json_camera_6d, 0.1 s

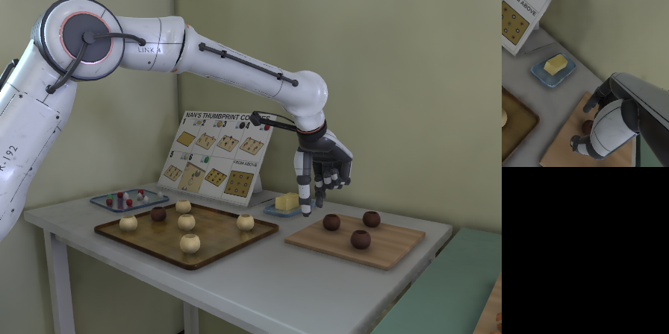R 148 87 951, 0 98 19, 51 -16 84, 35, tips 22 28 177, 22 105 178, 9 62 105, -14 57 94, -30 56 84. Base. Camera 343, -1 -98 -19
{"arm": {"position": [0.148, 0.087, 0.951], "rotation": [-0.858, -0.101, 0.504, 0.514, -0.159, 0.843], "gripper": 0.035, "thumb": [0.022, 0.028, 0.177], "index": [0.022, 0.105, 0.178], "middle": [0.009, 0.062, 0.105], "ring": [-0.014, 0.057, 0.094], "little": [-0.030, 0.056, 0.084]}, "base": [0.000, 0.000, 0.000]}

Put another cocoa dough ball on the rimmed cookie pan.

{"arm": {"position": [0.180, 0.089, 0.943], "rotation": [-0.855, -0.095, 0.509, 0.518, -0.165, 0.839], "gripper": 0.034, "thumb": [0.022, 0.027, 0.177], "index": [0.022, 0.104, 0.178], "middle": [0.009, 0.062, 0.105], "ring": [-0.014, 0.057, 0.094], "little": [-0.030, 0.056, 0.083]}, "base": [0.000, 0.000, 0.000]}
